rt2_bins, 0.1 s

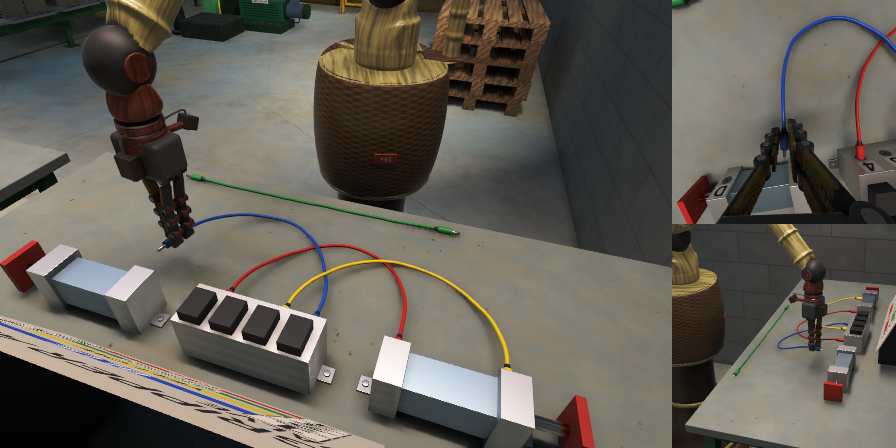R 566 -413 82, -1 0 -100, 48 88 0, 12. Camera 1090 -160 518, -78 3 -63, 3 100 2

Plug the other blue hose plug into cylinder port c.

0 134 127 122 127 127 132 255
